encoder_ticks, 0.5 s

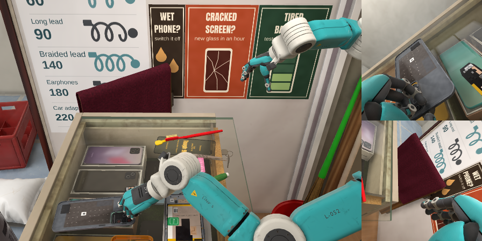R joints 114 14 -89 85 -106 85 -109, 409 15 1103, 0 0 -100, 100 0 0, 63, tips 10 -8 81, 14 69 82, 3 70 83, -8 70 80, -19 69 68. L joints 38 49 -6 78 23 -76 57, 416 408 955, 25 -8 -97, -50 -87 -5, 5, tips 11 -20 72, 12 -41 73, 5 -29 49, -6 -27 43, -14 -26 39. Torso joints 384. Camera 14 676 1519, 58 -58 -58, -71 -71 0
3347,2207,1033,3012,840,3017,811,63,10,-8,81,14,69,82,3,70,83,-8,70,80,-19,69,68,2475,2609,1982,2931,2307,1186,2700,5,11,-20,72,12,-41,73,5,-29,49,-6,-27,43,-14,-26,39,384

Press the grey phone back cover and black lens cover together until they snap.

3347,2207,1033,3013,840,3017,811,63,10,-8,81,14,69,82,3,70,83,-8,70,80,-19,69,68,2472,2609,1984,2929,2307,1191,2699,5,11,-20,72,11,-42,73,5,-29,49,-6,-27,43,-14,-26,38,384
